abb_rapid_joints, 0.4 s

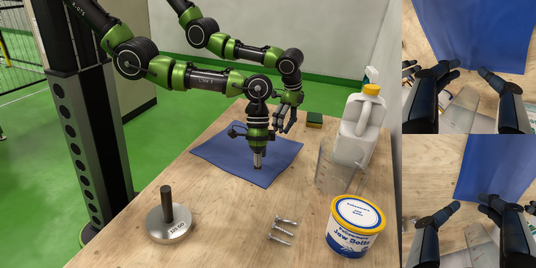R joints -14 38 49 -21 -81 -88, 692 -65 97, 1 35 -94, -28 90 33, 31, tips 0 -25 145, 12 24 146, -12 24 146. L joints -2 39 48 -11 -74 -106, 709 151 100, -3 -46 -89, 39 81 -43, 32, tips 0 25 146, 12 -24 147, -12 -24 147. Torso joints 816. Camera 864 -746 606, -41 75 -52, 88 48 -1
T_ROB_R: MoveAbsJ [-13.6,38.3,48.9,-20.8,-80.7,-88.3], vmax, fine, tool0;
T_ROB_R: g_MoveTo 31.3;
T_ROB_R: Set_thumb [0.0,-24.8,145.1];
T_ROB_R: Set_index [11.5,23.6,146.2];
T_ROB_R: Set_middle [-11.5,23.6,146.2];
T_ROB_L: MoveAbsJ [-2.5,38.9,47.7,-11.0,-73.6,-106.0], vmax, fine, tool0;
T_ROB_L: g_MoveTo 31.6;
T_ROB_L: Set_thumb [0.0,24.8,145.5];
T_ROB_L: Set_index [11.5,-23.9,146.7];
T_ROB_L: Set_middle [-11.5,-23.9,146.7];
Set_torso [815.9];

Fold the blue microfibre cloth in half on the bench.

T_ROB_R: MoveAbsJ [-15.9,38.3,50.7,-24.4,-74.7,-103.3], vmax, fine, tool0;
T_ROB_R: g_MoveTo 31.8;
T_ROB_R: Set_thumb [0.0,-25.1,145.1];
T_ROB_R: Set_index [11.5,24.0,146.3];
T_ROB_R: Set_middle [-11.5,24.0,146.3];
T_ROB_L: MoveAbsJ [-3.0,38.9,49.5,-13.1,-66.6,-123.9], vmax, fine, tool0;
T_ROB_L: g_MoveTo 31.7;
T_ROB_L: Set_thumb [0.0,25.6,145.3];
T_ROB_L: Set_index [11.5,-23.9,146.2];
T_ROB_L: Set_middle [-11.5,-23.9,146.2];
